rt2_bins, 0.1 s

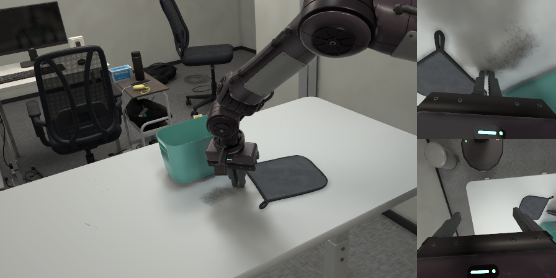R 376 20 352, 0 0 -100, 0 100 0, 110. L 571 435 15, 20 -23 -95, 75 66 0, 8. Camera -121 830 536, 81 -38 -45, -47 -88 -9

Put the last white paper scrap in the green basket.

0 128 128 128 128 128 128 0 127 128 137 128 128 128 240
